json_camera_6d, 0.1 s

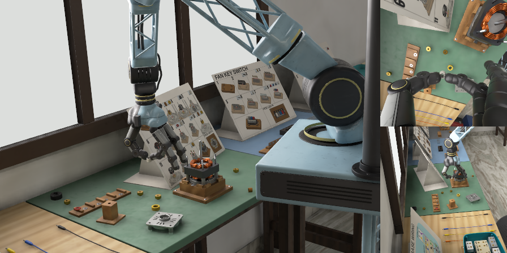R -124 97 1719, 5 96 29, 92 7 -39, 7, tips 0 -18 158, 30 101 173, 0 12 160, -30 101 173. Base. Camera 1524, -6 -96 -29
{"arm": {"position": [-0.124, 0.097, 1.719], "rotation": [0.395, -0.285, 0.874, 0.918, 0.075, -0.390], "gripper": 0.007, "thumb": [0.000, -0.018, 0.158], "index": [0.030, 0.101, 0.173], "middle": [0.000, 0.012, 0.160], "ring": [-0.030, 0.101, 0.173]}, "base": [0.000, 0.000, 0.000]}

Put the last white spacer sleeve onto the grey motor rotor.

{"arm": {"position": [-0.110, 0.061, 1.715], "rotation": [0.291, -0.290, 0.912, 0.955, 0.035, -0.294], "gripper": 0.000, "thumb": [0.000, -0.014, 0.157], "index": [0.030, 0.100, 0.173], "middle": [0.000, 0.006, 0.157], "ring": [-0.030, 0.101, 0.173]}, "base": [0.000, 0.000, 0.000]}
